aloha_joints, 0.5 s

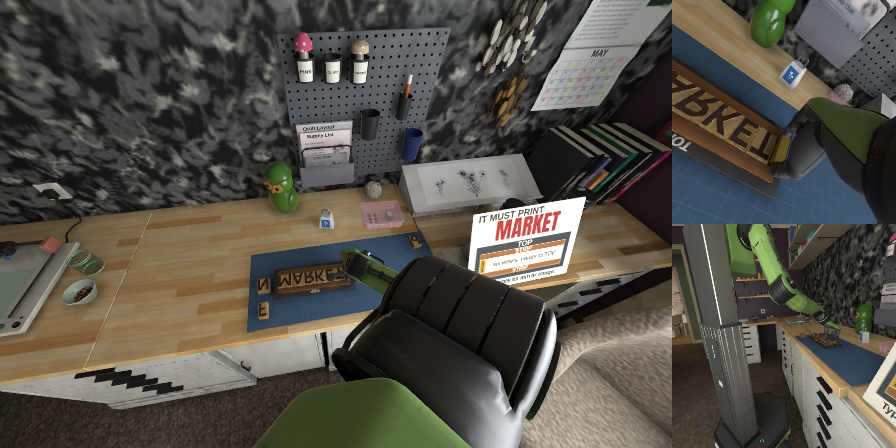R joints -17 31 91 -49 56, 371 -413 790, 0 0 -100, 77 -64 0, 27, tips 15 18 124, 15 75 125, 6 45 63, -10 42 56. Torso joints 829. Base. Head -48 50. Camera 102 -58 1580, 43 -48 -77, -74 -67 0
[-0.294, 0.548, 1.596, -0.854, 0.973, 0.28, 0.015, 0.018, 0.124, 0.015, 0.075, 0.125, 0.006, 0.045, 0.063, -0.010, 0.042, 0.056, 0.829, 0.000, 0.000, 0.000, -0.837, 0.871]

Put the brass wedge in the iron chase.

[-0.292, 0.547, 1.594, -0.853, 0.972, 0.13, 0.015, 0.023, 0.123, 0.016, 0.069, 0.124, 0.006, 0.045, 0.063, -0.010, 0.042, 0.056, 0.827, 0.000, 0.000, 0.000, -0.837, 0.872]
